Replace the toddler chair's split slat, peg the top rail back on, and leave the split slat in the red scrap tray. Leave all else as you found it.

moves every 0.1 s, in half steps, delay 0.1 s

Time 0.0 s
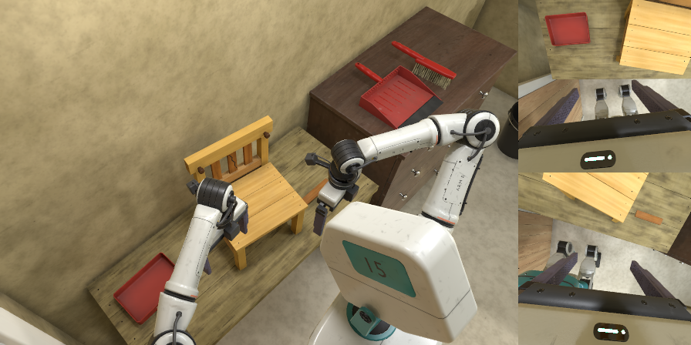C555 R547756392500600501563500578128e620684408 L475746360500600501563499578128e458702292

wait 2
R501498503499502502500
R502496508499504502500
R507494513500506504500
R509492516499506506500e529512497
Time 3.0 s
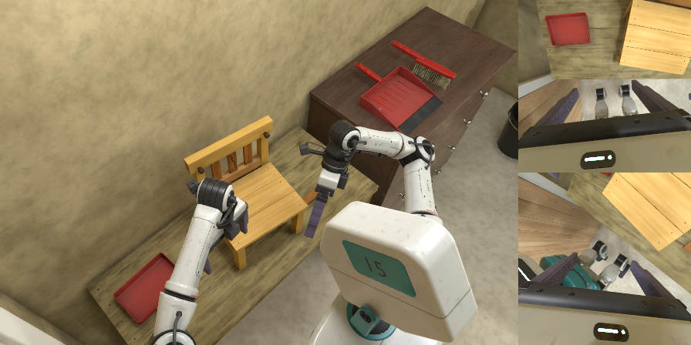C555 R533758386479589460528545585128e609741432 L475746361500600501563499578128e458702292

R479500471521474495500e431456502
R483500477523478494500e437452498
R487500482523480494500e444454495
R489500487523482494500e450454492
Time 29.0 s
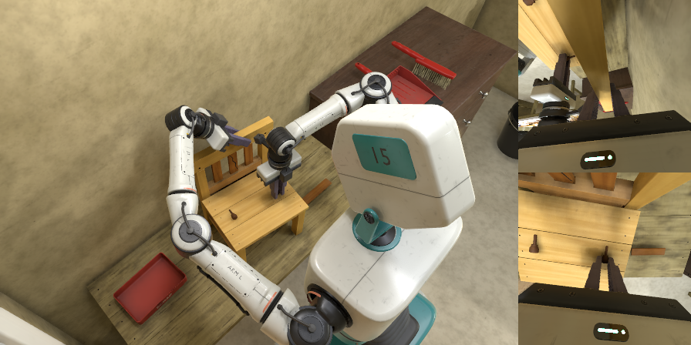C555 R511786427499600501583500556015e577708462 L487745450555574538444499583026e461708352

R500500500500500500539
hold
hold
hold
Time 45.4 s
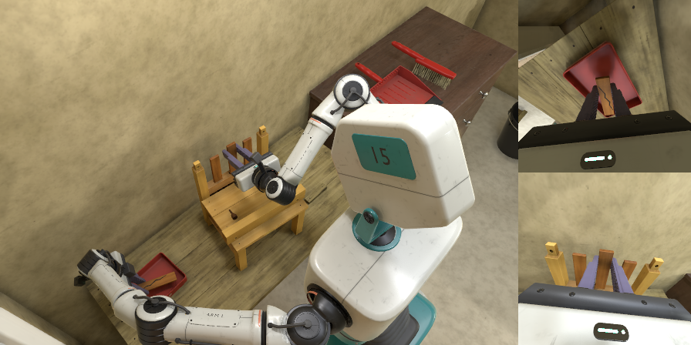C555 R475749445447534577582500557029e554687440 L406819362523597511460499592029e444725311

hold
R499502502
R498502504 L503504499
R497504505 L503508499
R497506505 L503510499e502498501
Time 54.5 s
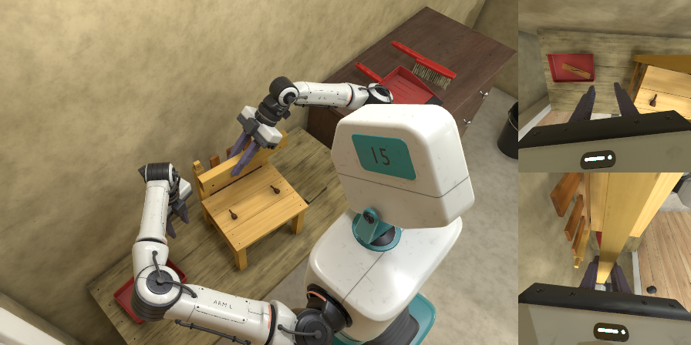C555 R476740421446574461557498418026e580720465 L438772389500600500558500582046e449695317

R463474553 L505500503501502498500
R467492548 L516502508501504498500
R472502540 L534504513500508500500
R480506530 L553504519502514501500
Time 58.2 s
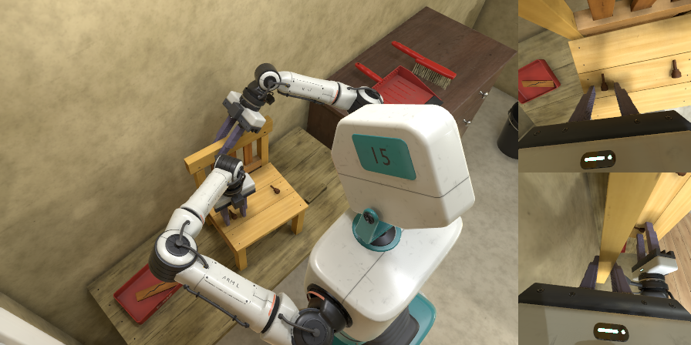C555 R466744436445574462557500418026e573721462 L478785404501600501585499552046e454697336

hold
hold
R499500502 L500502500500500500460
L500502500500500500460
L500502500498500499460
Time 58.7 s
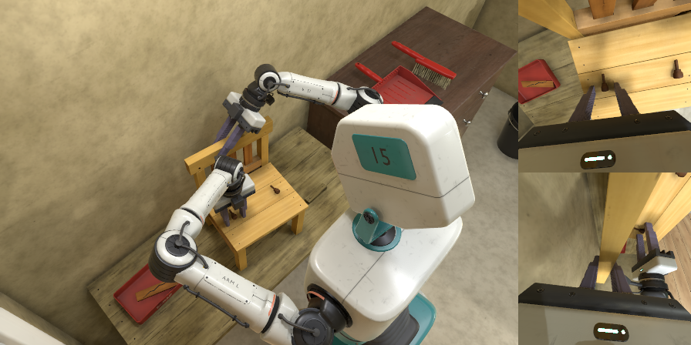C555 R466745436445574462557500418026e573721462 L477786404501600501585499552046e454698336

L499502502500500500469
hold
hold
L500500500
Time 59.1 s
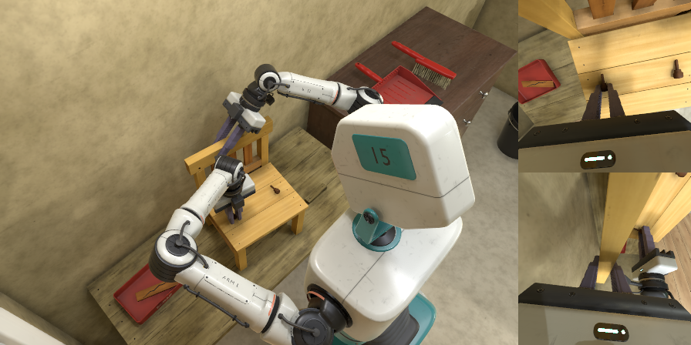C555 R466745436445574462557500418026e573721462 L477786404501600501586499552015e454698336

L499490502
L496476503
L490454506502500501500e505474491
L483436511505498503500e508464486
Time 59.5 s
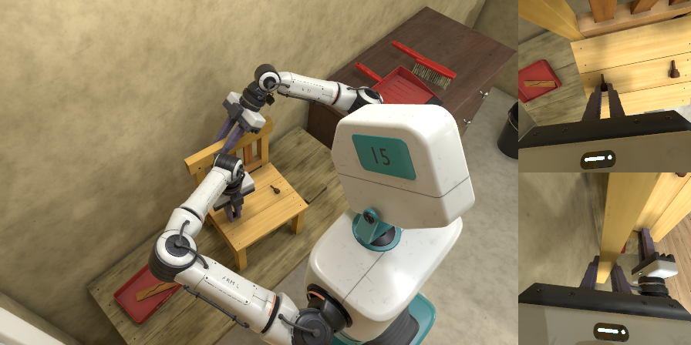C555 R466745436445574462557500418026e573721462 L477782404501600501585499552015e454697336

L471420516510496507500
L464412517511496508500
L458408516513496509500
L455412517513496509500
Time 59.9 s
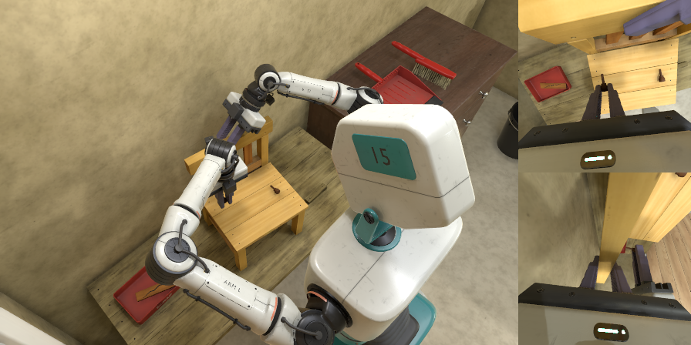C555 R466745436445574462557500418026e573721462 L470764408495599509584499554015e455689331

L457424525511496508500
L462440529508496506500
L472466528e512488511
L482488522502500501500e508494511
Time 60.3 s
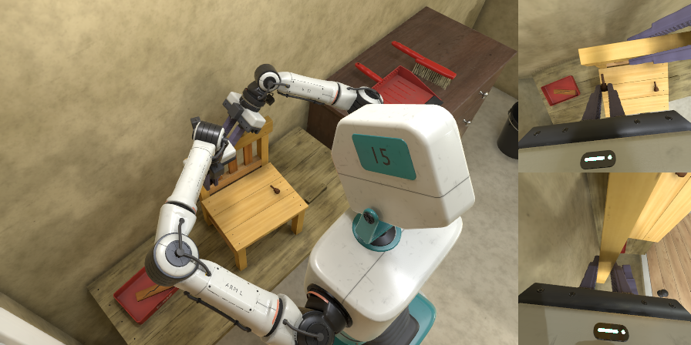C555 R466745436445574462557500418026e573721462 L461749413490598516583499556015e457684329

L492500511
L496502503
hold
hold
hold
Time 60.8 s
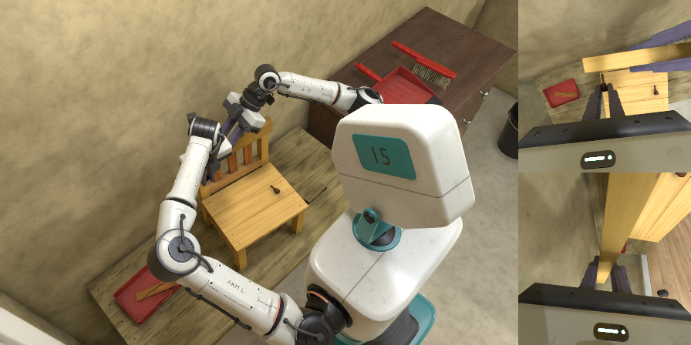C555 R466745436445574462557500418026e573721462 L459748415490598517583499556015e458683330

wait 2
L501498503
R499502502 L501496503502502501500
L500496504502504501500
R500504504 L496498507
L495500509
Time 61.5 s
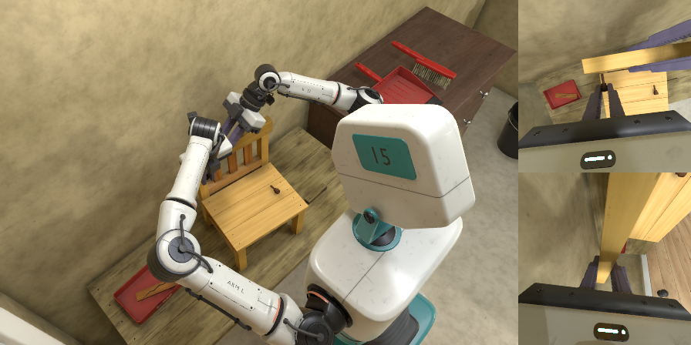C555 R466745436445574462557500418026e573721462 L459748416490598518584499555015e458683330

L497500510
L494500511
L493500512
L493500512
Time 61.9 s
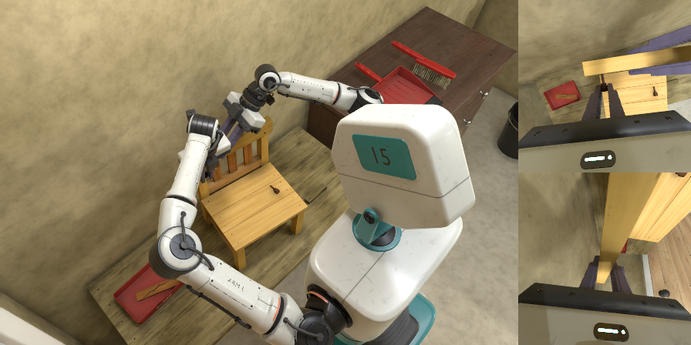C555 R466745437444574463556500417026e573721462 L458747417490598517584499555015e458684332

R505506496 L493500512
L492500514
R507506490498492499500 L492500516
R509506487498490499500 L489500517
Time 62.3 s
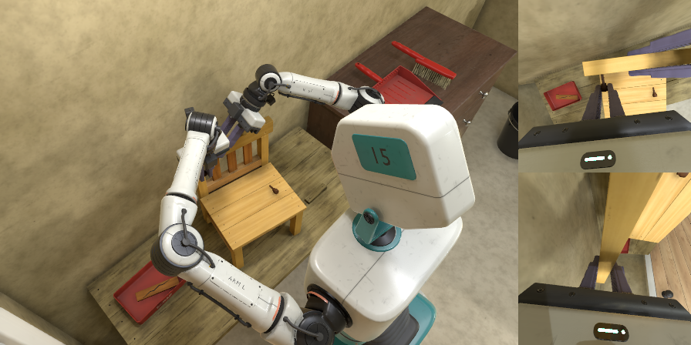C555 R465745438443574465554501416026e574721462 L458748419491598516584499555015e459684334

R509506482498486499500 L488500518
R511506479 L485498519
L483496523
R512506477 L481496524
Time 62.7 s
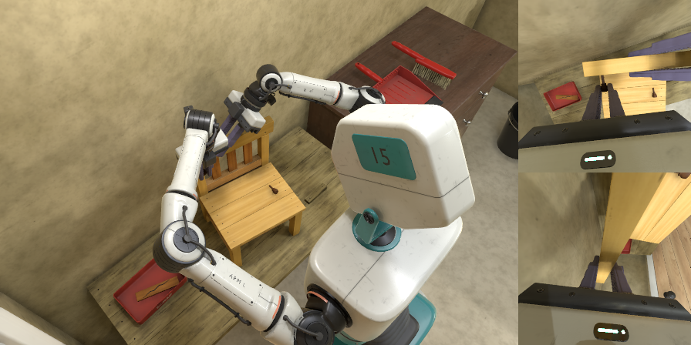C555 R465745438442574466552503415026e575721463 L457748420492599515584499554015e459685336

R500500500500500500500 L501500498500500500500
hold
hold
hold
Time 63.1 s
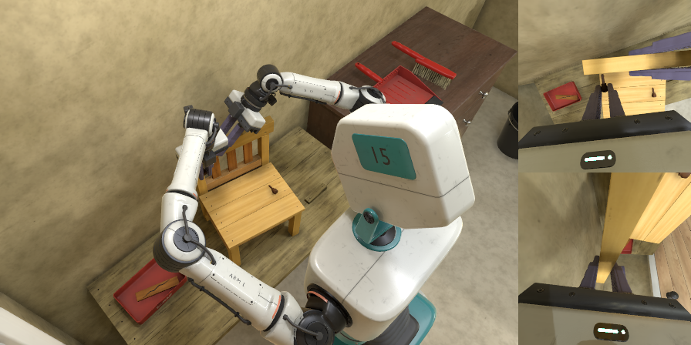C555 R465745439441574467551503414026e575721463 L457748420492599515584499554015e459685336

hold
hold
R503500495500494500500 L503500495
R503502490498492499500 L505498487502500501500
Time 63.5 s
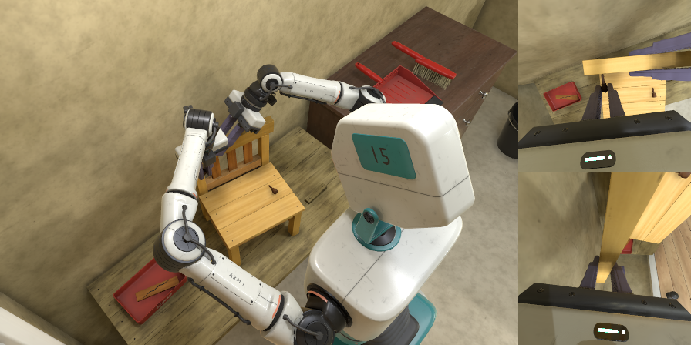C555 R465745439441574467551503414026e575721463 L457748420492599515584499554015e459685336

R504502484496488498500 L507498483504498502500
R505504482496488498500 L508498481
R505504487498490499500 L507498483502500501500
R506504489498492499500 L508498486
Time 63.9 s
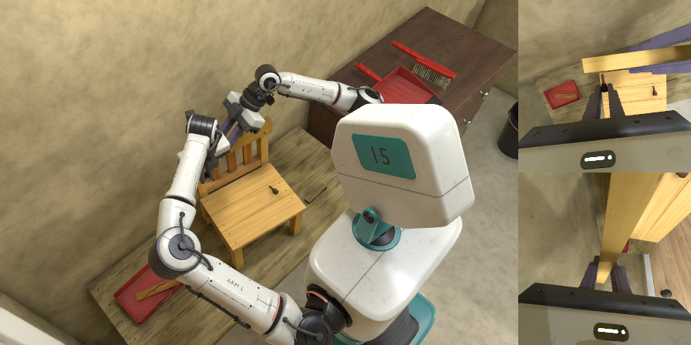C555 R465745437444574463555500416026e574721462 L458748416491598517584499555015e458684332

hold
hold
L500500500
hold
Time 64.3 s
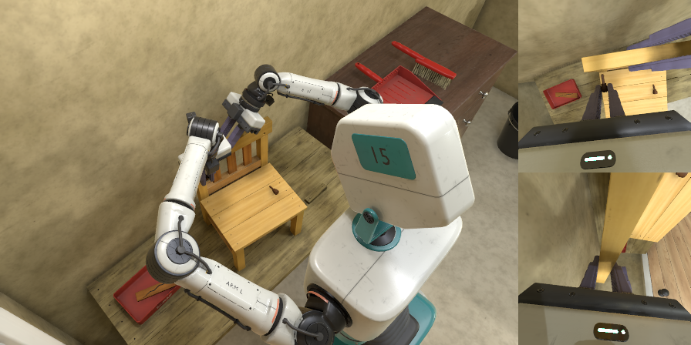C555 R465745436444574462556500417026e573721462 L459748415490598517584499555015e457684330

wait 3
L502500501493500496500
L502500501486498492500
L502500501483498489500
L500500500485500490500
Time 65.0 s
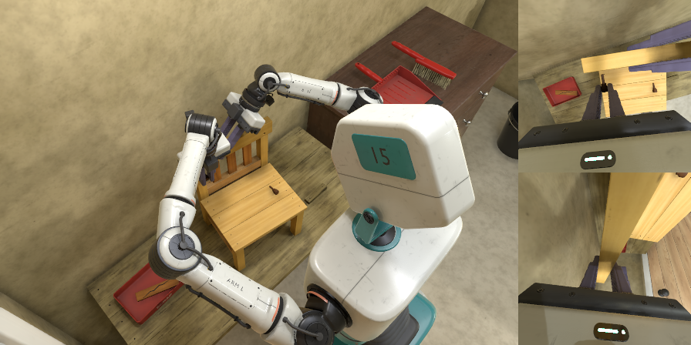C555 R465745436444574462556500417026e573721462 L459748415493599512583499555015e458685333

hold
hold
hold
hold
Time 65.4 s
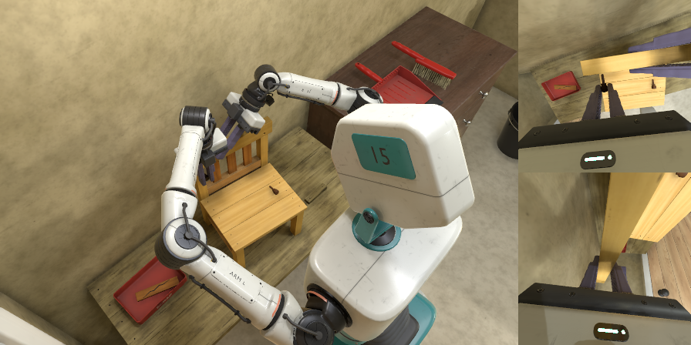C555 R465745436444574462556500417026e573721462 L459748415498600505583499555015e460686338

hold
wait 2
L497500501498500499500
R505506498 L495502502
R505508498 L495502504498500499500
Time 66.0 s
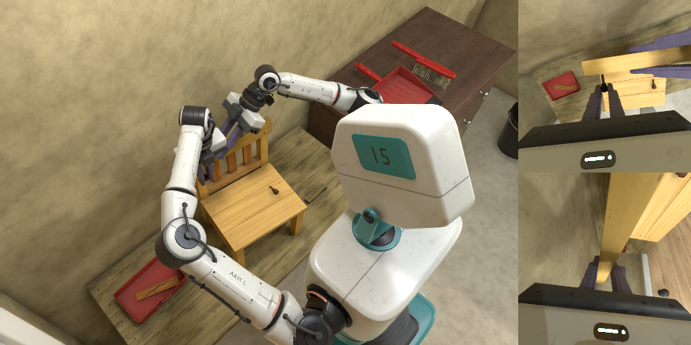C555 R465745436444574462556500417026e573721462 L459748415498600504583499555015e460686338

R507512499 L494502506
L494500508
L493500510
L494500511
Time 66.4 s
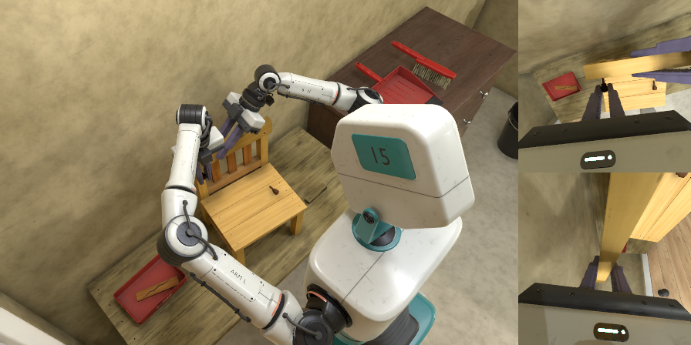C555 R465745436444574462556500417026e573721462 L458748416499600504583499555015e460687340

L492500511
L490500510
R505512498 L490500510
R506514497498494499500 L490500510
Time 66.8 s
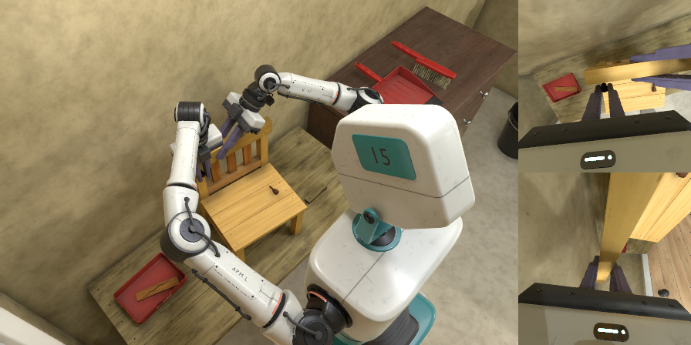C555 R465745436444574462556500417026e573721462 L456748418499600504584499555015e461688342

R507514495 L493500510
R510514494498492499500 L492500511502498501500
L491502513
R511514492 L487502516
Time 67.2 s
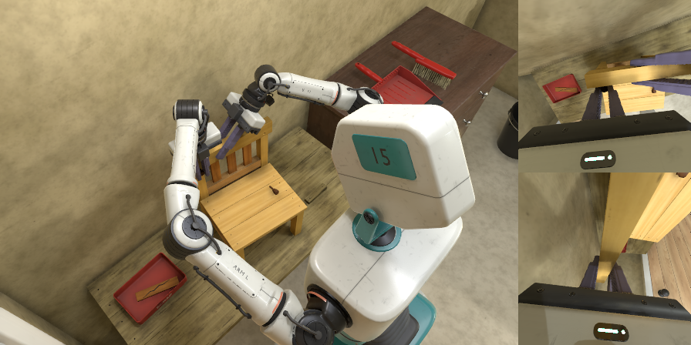C555 R465745436444574462556500417026e573721462 L456748420500600503583498555015e462688344

R511514492498490499500 L486502518
L486502518
L486502518
R512514490499490497500 L485502519
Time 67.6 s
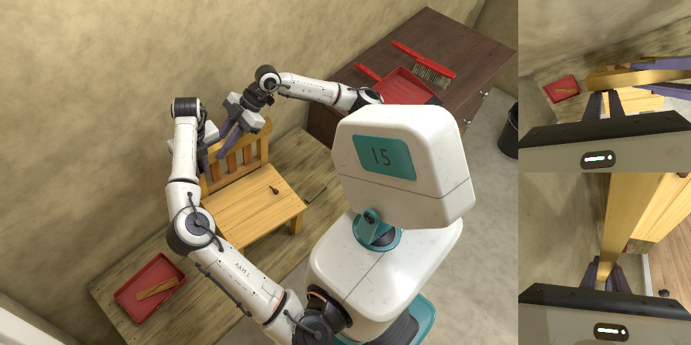C555 R465745436444574462556501417026e574721462 L455748421500600503583498555015e463689346

R511512488 L487500516
R511510488 L490498510
R508510489497490496500 L493498505
R507508490 L496498500
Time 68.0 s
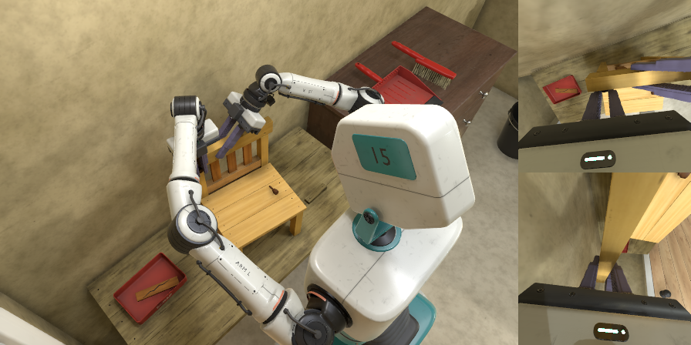C555 R465745437443573463555501417026e574721462 L455748422500600502583499555015e464690347

R506506492 L499498497
R506504494499492497500 L501498494
R505504496499494497500 L501498494
hold
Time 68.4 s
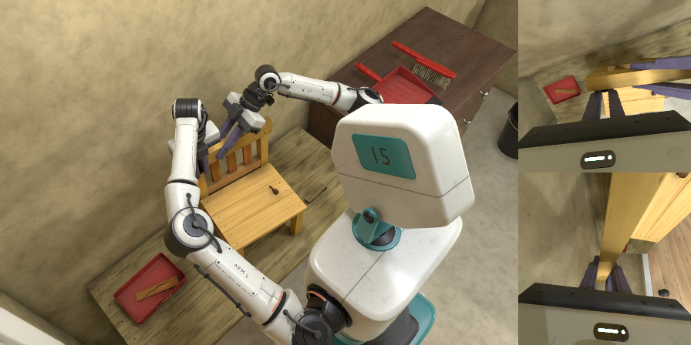C555 R465745436444573462557500418026e573721462 L455748421499600504583499556015e463689345

hold
hold
R500498500500500500500
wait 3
R500500500500500500520 L499498497500500500540
L499498497500500500540
L500498500500500500540
